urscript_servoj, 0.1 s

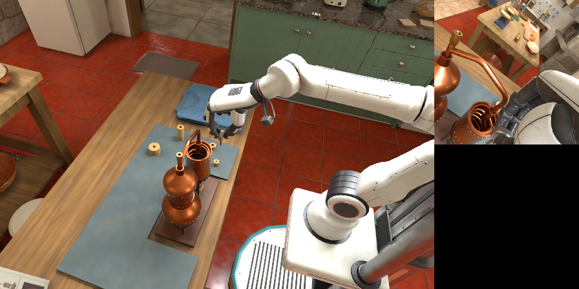R joints 10 -28 124 -11 52 -23, 482 -50 353, 4 -6 -100, 100 -5 5, 8, tips 22 51 176, 33 80 178, 9 80 178, -14 61 79, -31 60 72. Torso joints 512. Base. Camera 376 557 998, 12 -65 -75, -96 -27 7
servoj([0.1760, -0.4873, 2.1644, -0.1901, 0.8996, -0.4043])
rq_move(241)
set_thumb([0.022, 0.051, 0.176])
set_index([0.033, 0.080, 0.178])
set_middle([0.009, 0.080, 0.178])
set_ring([-0.014, 0.061, 0.079])
set_little([-0.031, 0.060, 0.072])
set_torso([0.512])
set_base([0.000, 0.000, 0.0000])

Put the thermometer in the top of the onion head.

servoj([0.0279, -0.4866, 2.0870, -0.3328, 0.9979, -0.2419])
rq_move(255)
set_thumb([0.022, 0.060, 0.174])
set_index([0.033, 0.076, 0.177])
set_middle([0.009, 0.075, 0.176])
set_ring([-0.014, 0.062, 0.079])
set_little([-0.030, 0.059, 0.073])
set_base([0.000, 0.000, -0.0003])
